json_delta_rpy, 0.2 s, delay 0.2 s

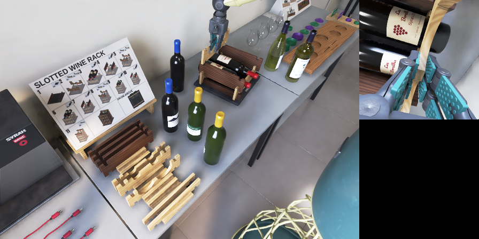R 880 -433 995, 0 0 -100, 99 12 0, 12. Base. Camera 276 491 1708, 43 -46 -77, -73 -68 0

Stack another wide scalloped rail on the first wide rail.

{"arm": {"position": {"x": 0.6, "y": -0.7, "z": -4.6}, "grip": 0.00}}
